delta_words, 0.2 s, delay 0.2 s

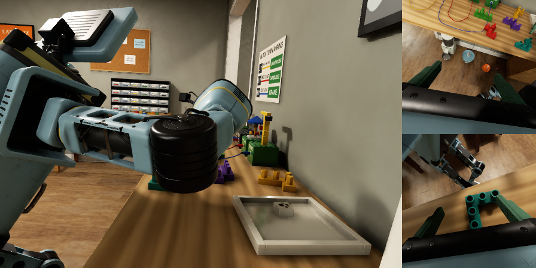R -72 164 664, -66 75 7, 11 0 99, 110. L -489 5 1056, 72 69 6, 8 0 -100, 110. Base. Camera 269, 1 16 99, 100 -6 0

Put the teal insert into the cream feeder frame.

R left 2 down 21 close 41 L right 0 B500500500
